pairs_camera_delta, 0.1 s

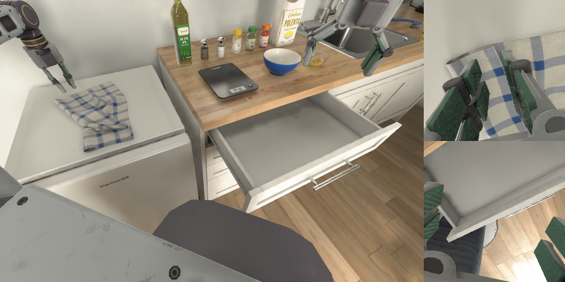R 280 -171 411, 0 65 76, 94 26 -22, 112. L -580 -224 711, 1 65 76, 67 -57 48, 26. Camera 552, 0 -65 -76

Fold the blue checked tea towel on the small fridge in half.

R: position x=+0 y=+0 z=+0 rotation rx=+0.1 ry=+0.0 rz=+0.0 | L: position x=-4 y=+0 z=+5 rotation rx=+0.5 ry=-0.3 rz=+0.4
